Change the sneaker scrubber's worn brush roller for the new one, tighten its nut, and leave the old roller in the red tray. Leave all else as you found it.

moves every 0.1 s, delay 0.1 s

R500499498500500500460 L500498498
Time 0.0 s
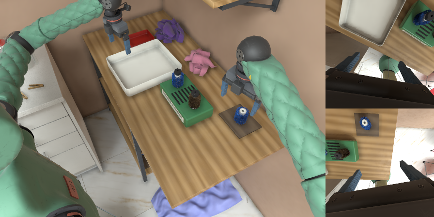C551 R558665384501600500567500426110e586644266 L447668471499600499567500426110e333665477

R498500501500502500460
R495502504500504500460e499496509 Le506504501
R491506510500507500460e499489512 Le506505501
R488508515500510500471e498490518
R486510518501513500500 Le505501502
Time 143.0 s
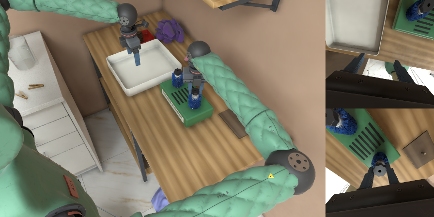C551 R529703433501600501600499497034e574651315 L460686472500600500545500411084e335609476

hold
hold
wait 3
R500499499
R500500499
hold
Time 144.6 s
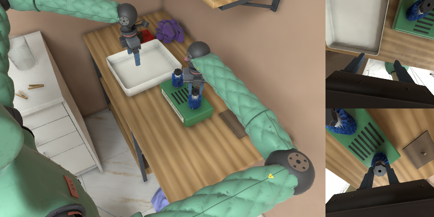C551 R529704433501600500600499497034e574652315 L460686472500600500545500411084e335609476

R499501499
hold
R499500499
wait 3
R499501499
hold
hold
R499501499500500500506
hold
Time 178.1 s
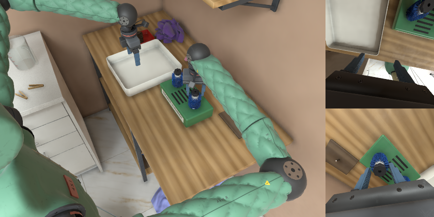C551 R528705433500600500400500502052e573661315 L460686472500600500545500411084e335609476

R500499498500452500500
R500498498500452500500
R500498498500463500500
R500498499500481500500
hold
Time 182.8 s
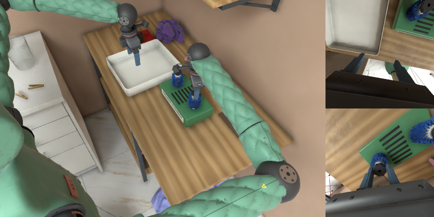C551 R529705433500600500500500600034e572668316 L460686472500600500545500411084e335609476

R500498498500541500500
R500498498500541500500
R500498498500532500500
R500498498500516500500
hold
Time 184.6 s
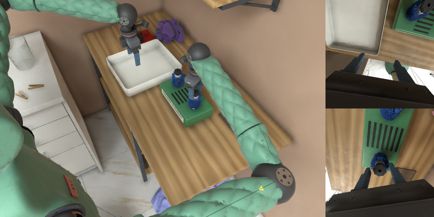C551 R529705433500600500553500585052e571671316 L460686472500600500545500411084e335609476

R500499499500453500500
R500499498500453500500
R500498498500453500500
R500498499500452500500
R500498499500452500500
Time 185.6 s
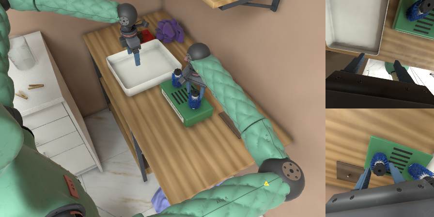C551 R528705433500600500408500539052e573663315 L460686472500600500545500411084e335609476

R499498499500453500500
R499498499500453500500
R499498498500453500500
R500499498500452500500
R500498499500452500500
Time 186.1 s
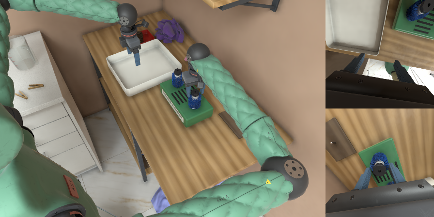C551 R528705433501600500407500463052e573660315 L460686472500600500545500411084e335609476

R500498499500460500500
R500498499500478500500
hold
hold
hold
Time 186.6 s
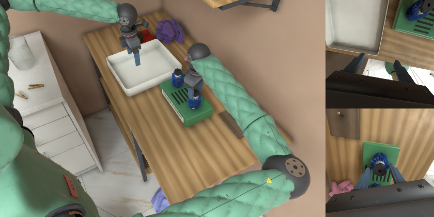C551 R528705433501600500433500426052e574658315 L460686472500600500545500411084e335609476

hold
R500499498500500500497
hold
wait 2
R500498499500500500497
hold
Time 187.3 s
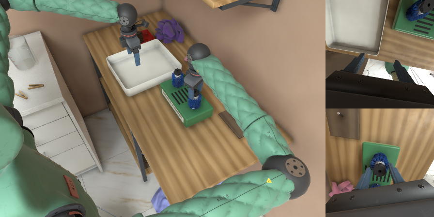C551 R528705433501600500433500426046e574658315 L460686472500600500545500411084e335609476

R500498499501500500497
hold
R500499498500500500497
hold
R499498498500500500497
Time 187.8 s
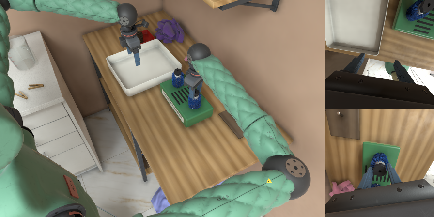C551 R528705433501600500433500426040e574658314 L460686472500600500545500411084e335609476

hold
R500498499500500500497
hold
R500499499500500500497
hold
R500499498501500500497
R500499498501500500497
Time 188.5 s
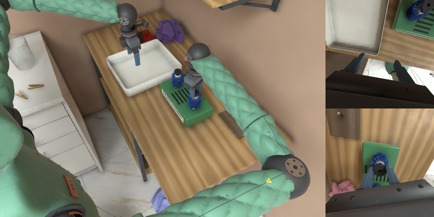C551 R528705433501600500433500426035e574658315 L460686472500600500545500411084e335609476

hold
R500499499500500500497
hold
hold
R500498499500506500500
R500498499500522500497
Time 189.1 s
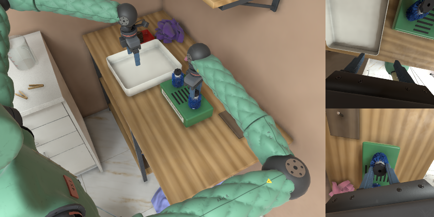C551 R528705433500600500431500428034e574658315 L460686472500600500545500411084e335609476

R500498499500535500500
R500498498500540500500
R500498498500542500500
R500498498500542500500
R500498498501542500500
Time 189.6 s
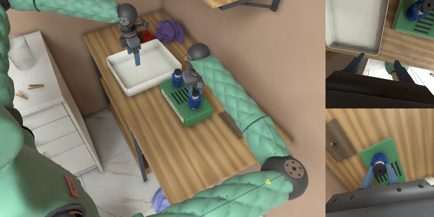C551 R528705433500600500401500489034e573660315 L460686472500600500545500411084e335609476

R500498498501541500500
R500498498500540500500
R499498499500541500500
R499498499500542500500
R499498499500540500500
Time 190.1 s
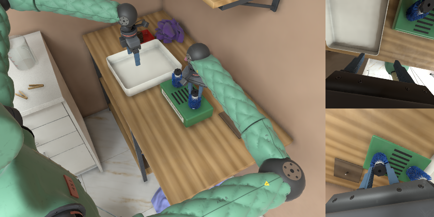C551 R528705433500600500420500560034e573663315 L460686472500600500545500411084e335609476

R500498498500540500500
R500498498500541500500
R500498498500542500500
R500498499500541500500
R500498499500540500500
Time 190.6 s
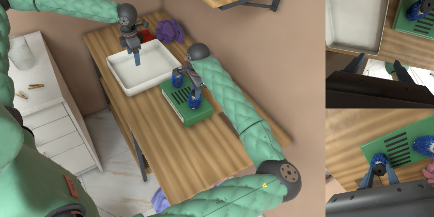C551 R529705433500600500475500597034e572666315 L460686472500600500545500411084e335609476

R500498499501541500500
R500498498501541500500
R500498498500542500500
R500498498500541500500
R500498498500536500500
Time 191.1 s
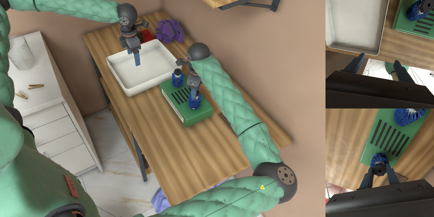C551 R529705433500600500547500588034e571670316 L460686472500600500545500411084e335609476

R500498498500520500500
hold
hold
R500498498500500500518
hold
hold
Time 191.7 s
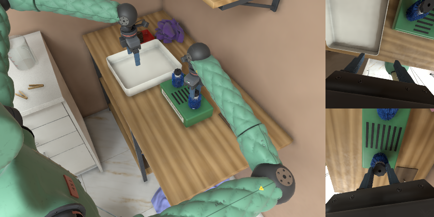C551 R529705433500600500568500574034e570672316 L460686472500600500545500411084e335609476

hold
hold
hold
R500499499500493500500
R500499499500475500500
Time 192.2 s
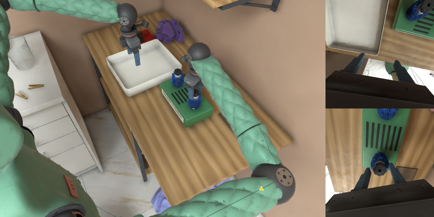C551 R529705433500600500565500576052e570672316 L460686472500600500545500411084e335609476

R499499499500460500500
R499498499500454500500
R500498499500452500500
R500498498500452500500
R500498498500453500500
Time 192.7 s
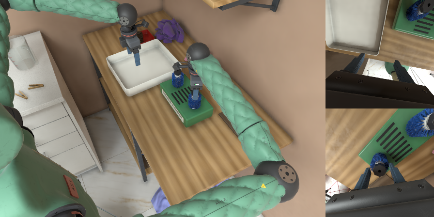C551 R529705433500600499491501600052e572667316 L460686472500600500545500411084e335609476

R500498499501452500500
R500499499500453501500
R500498498500453500500
R500498499500452500500
R500498499500452500500
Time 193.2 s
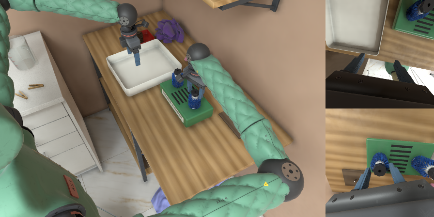C551 R528705433500600500419501558052e573663315 L460686472500600500545500411084e335609476

R500499499500452500500
R500498499500453500500
R499498498500453500500
R499498498500453501500
R500499498500453501500
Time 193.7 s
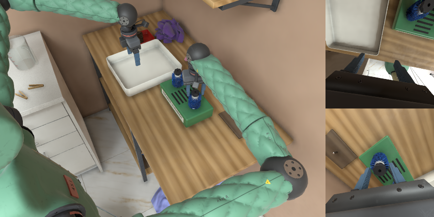C551 R528705433500600500403500476052e573660315 L460686472500600500545500411084e335609476

R500499499500452500500
R500498499500456500500
R500498499500473500500
hold
hold
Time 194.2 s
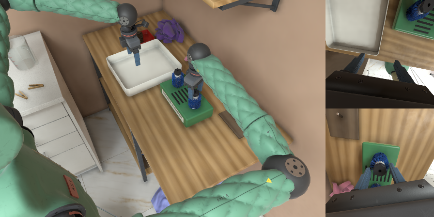C551 R528705433500600500433500426052e574658315 L460686472500600500545500411084e335609476

R499498498
hold
hold
R500499499501500500497
hold
hold
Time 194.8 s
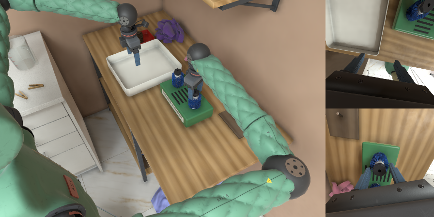C551 R528705433500600500432501426050e574658314 L460686472500600500545500411084e335609476

R500498498500500500497
hold
R500498499500500500497
hold
R500498499500500500497
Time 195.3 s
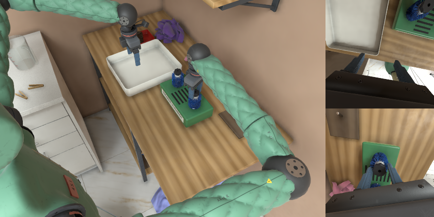C551 R528705433500600500432500426043e574658314 L460686472500600500545500411084e335609476

hold
R500499498500500500497
hold
R500499498500500500497
hold
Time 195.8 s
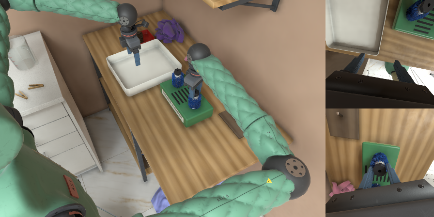C551 R528705433500600500432500426035e574658314 L460686472500600500545500411084e335609476

R500498499500500500497
hold
R500498499500500500497
R500498499500500500497
R500498498500500500497
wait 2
R499498499500503500497
R499498499500518500500
R499498499501533500500
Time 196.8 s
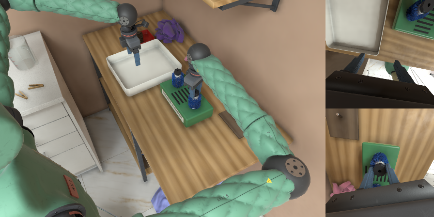C551 R528705433500600500429500429034e574658315 L460686472500600500545500411084e335609476

R500498498501541500500
R500498498500541500500
R500498498500541500500
R500498498500541500500
R500498498500541500500
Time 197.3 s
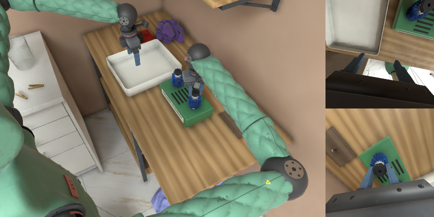C551 R528705433500600500400500494034e573660315 L460686472500600500545500411084e335609476

R500498498500540500500
R500498499500540500500
R500498499500541500500
R500498499501542500500
R500498498501541500500
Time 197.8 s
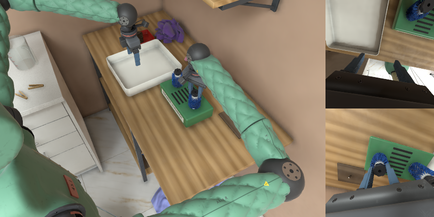C551 R528705433500600500428500569034e573664315 L460686472500600500545500411084e335609476

R500498498500541500500
R500498498500541500500
R499498499500541500500
R499498499500541500500
R499498499500541500500
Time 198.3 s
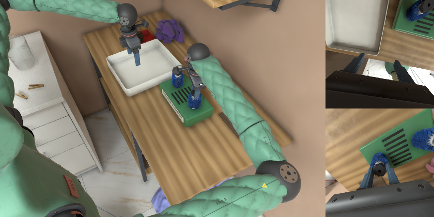C551 R529705433500600500494500600034e572668315 L460686472500600500545500411084e335609476

R500498498500541500500
R500498498500540500500
R500498498500541500500
R500498498500537500500
R500498498500523500500
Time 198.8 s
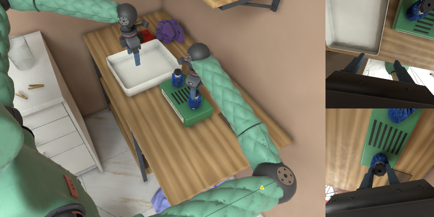C551 R529705433500600500562500579034e571672316 L460686472500600500545500411084e335609476

hold
R500498499500501500500
hold
R500498498500500500518
hold
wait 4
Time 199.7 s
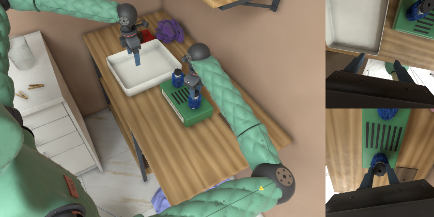C551 R529705433500600500567500574034e570672316 L460686472500600500545500411084e335609476

hold
hold
R500499499
hold
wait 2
R499498498500496500500
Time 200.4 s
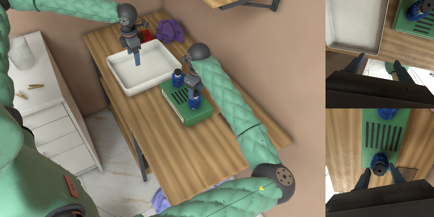C551 R529705433500600500567500574052e570672316 L460686472500600500545500411084e335609476

R499498498500479500500
R500498499500462500500
R500499499500453500500
R500499499501452500500
R500498498501453500500
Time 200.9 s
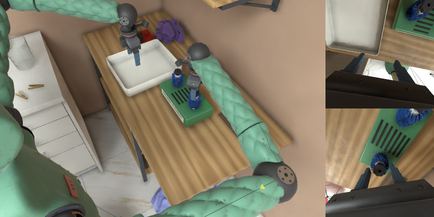C551 R529706433500600499519500598052e571669316 L460686472500600500545500411084e335609476

R501498498500453500500
R500498499500453500500
R500498499500453500500
R500498499500453500500
R500498499500452500500
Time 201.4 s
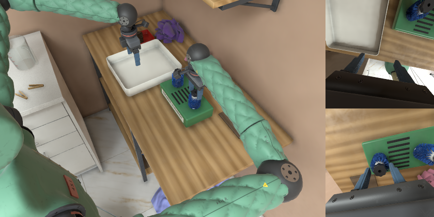C551 R528705433500600500446500584052e572665315 L460686472500600500545500411084e335609476

R499499499500453500500
R499498499500452500500
R500498499500453500500
R500498498500453500500
R500499498500453500500
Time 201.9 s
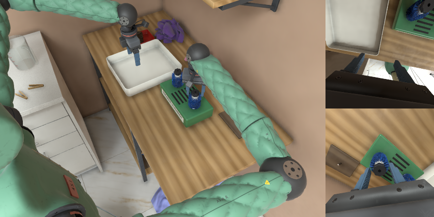C551 R528705433501600500400501504052e573660315 L460686472500600500545500411084e335609476

R500499498500453500500
R500498499500453500500
R500498499500455501500
R500498499500470501500
R500499498500487500500
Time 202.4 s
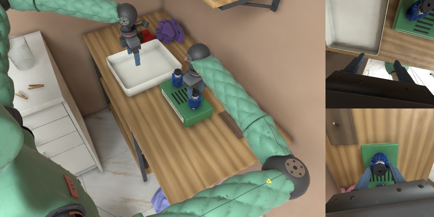C551 R528705433500600500429500429052e574658314 L460686472500600500545500411084e335609476

hold
hold
R499498499
hold
hold
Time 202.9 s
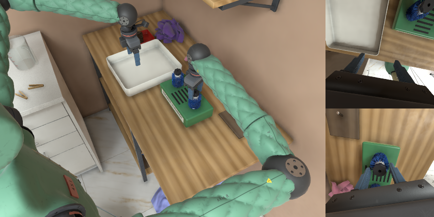C551 R528705433500600500433500426052e574658315 L460686472500600500545500411084e335609476

hold
R500498498500500500497
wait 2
R500499499500500500497
hold
R500499499501500500497
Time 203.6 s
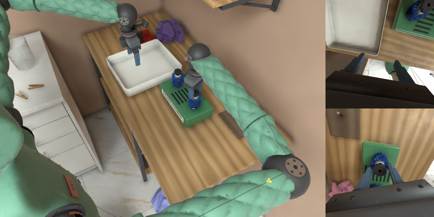C551 R528705433500600500433500426046e574658315 L460686472500600500545500411084e335609476

hold
R500498498500500500497
hold
R500498499500500500497
hold
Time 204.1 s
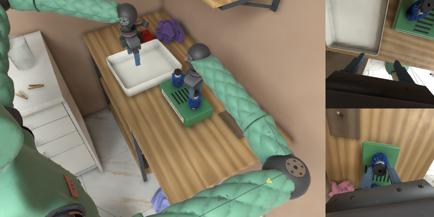C551 R528705433500600500433500426037e574658315 L460686472500600500545500411084e335609476

R500499498500500500497
hold
R500499499500501500497
hold
R500499499500500500497
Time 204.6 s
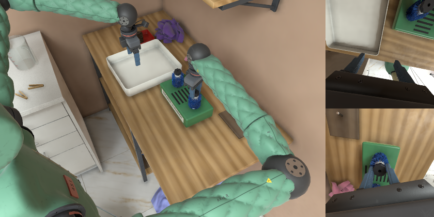C551 R528705433500600500432500426034e574658315 L460686472500600500545500411084e335609476

R500499499500500500497
R500498498501500500497
hold
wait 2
R500498499500507500497
R500499499500523500500
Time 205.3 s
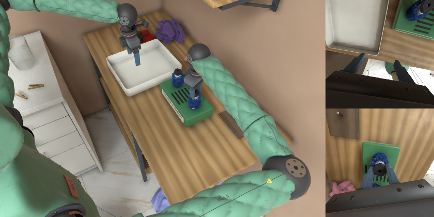C551 R528705433500600500432500427034e574658314 L460686472500600500545500411084e335609476

R500498499500536500500
R500498498500541500500
R500498498500541500500
R500498498500542500500
R500498499500541500500
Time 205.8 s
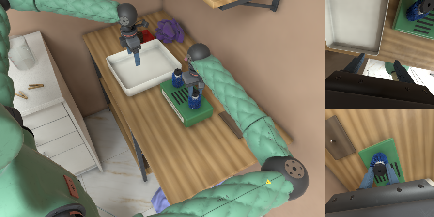C551 R528705433500600500401500484034e573660315 L460686472500600500545500411084e335609476

R500498499500541500500
R500498499501541500500
R500499499501536499500
R500499498500527499500
R500499499500518500500
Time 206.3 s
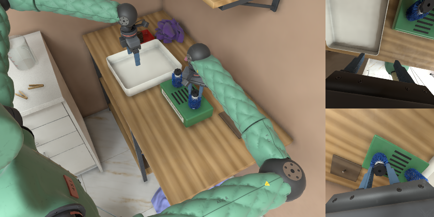C551 R528705433500600500413500550035e573663315 L460686472500600500545500411084e335609476

R500499499500515500500
R500499498500498500500
R500499498500493500500
hold
hold
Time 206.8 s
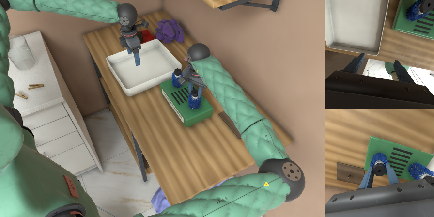C551 R528705433500600500417500556034e573663315 L460686472500600500545500411084e335609476

hold
R500499498500500500518
hold
hold
hold
hold
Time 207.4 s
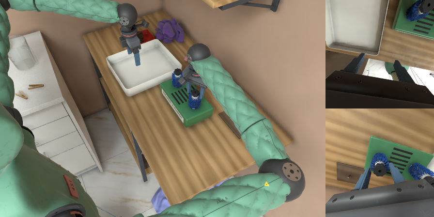C551 R528706433500600500417500556052e573663315 L460686472500600500545500411084e335609476

hold
R500498499500491500500
R500498499500473500500
R499498499500459500500
R499498499500453500500
R499498499500453500500
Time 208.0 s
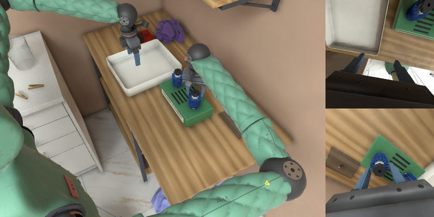C551 R528705433500600499400500509052e573661315 L460686472500600500545500411084e335609476

R500498498500451500500
R500499498500460500500
R500498499501480501500
R500498499
R500498498500499500500
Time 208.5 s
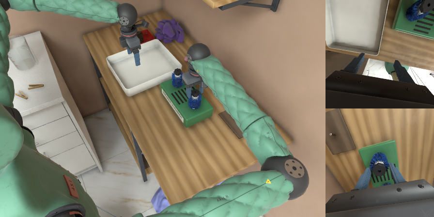C551 R528705433500600500410500456052e574659315 L460686472500600500545500411084e335609476

R500499498
hold
hold
R500498499
hold
R500498499500501500497
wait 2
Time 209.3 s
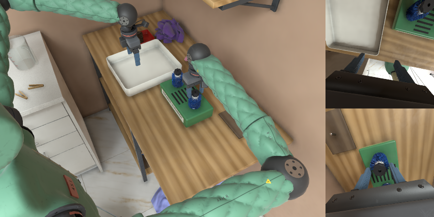C551 R528705433500600499410500456052e574659315 L460686472500600500545500411084e335609476

R500498498500499500497
hold
R500499498501500500497
hold
R500499499500500500497
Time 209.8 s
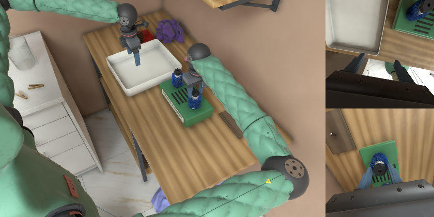C551 R528705433500600500410500456043e574659314 L460686472500600500545500411084e335609476

hold
R499498499500500500497
hold
R500498498500500500497
hold
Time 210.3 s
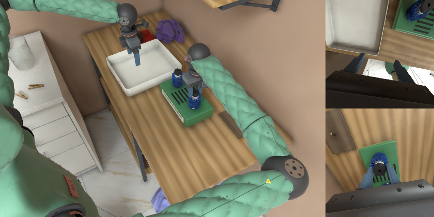C551 R528705433500600500410500456037e574659315 L460686472500600500545500411084e335609476

R500499498500500500497
hold
R500499498500500500497
R500498498500500500497
R500498499500500500497
hold
R500498499500500500497
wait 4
R500498498501503500500
R500498498501507500500
R500498498500510500500
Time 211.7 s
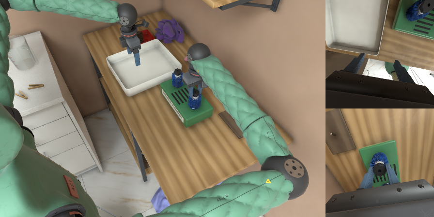C551 R528705433500600500409500458035e574659314 L460686472500600500545500411084e335609476

R500498499500512500500
R500499499500512500500
R500499499500509500500
R500499499500507500500
R500499498500505500500
